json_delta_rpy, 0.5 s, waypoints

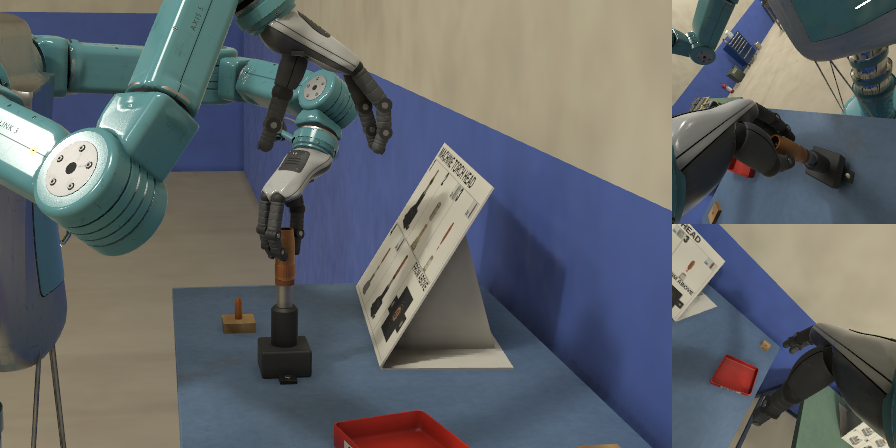R 456 -336 376, 0 0 -100, 100 0 0, 96, tips 15 -12 123, 24 105 124, 6 106 125. L 450 0 178, 1 1 -100, 58 82 1, 16, tips 8 -31 123, 25 -60 125, 6 -65 125. Base. Camera 302 -1498 545, 14 97 -22, 99 -14 2

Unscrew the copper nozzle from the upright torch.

{"right": {"position": {"x": 0.1, "y": -0.5, "z": -0.3}, "rotation": {"roll": -0.1, "pitch": 0.0, "yaw": 0.0}, "thumb": {"thumb_x": -0.1, "thumb_y": 0.1, "thumb_z": 0.0}, "index": {"index_x": -0.8, "index_y": 0.2, "index_z": -0.1}, "middle": {"middle_x": -0.5, "middle_y": 0.0, "middle_z": 0.0}}, "left": {"position": {"x": 1.1, "y": -1.1, "z": 1.0}, "rotation": {"roll": -0.8, "pitch": 0.2, "yaw": 50.5}, "grip": 0.03, "thumb": {"thumb_x": 12.4, "thumb_y": -21.2, "thumb_z": -7.2}, "index": {"index_x": -3.0, "index_y": 9.6, "index_z": -3.3}, "middle": {"middle_x": -0.4, "middle_y": 11.3, "middle_z": -4.1}}, "base": {"forward": 0.0, "left": -0.1, "turn_left": 0.0}}
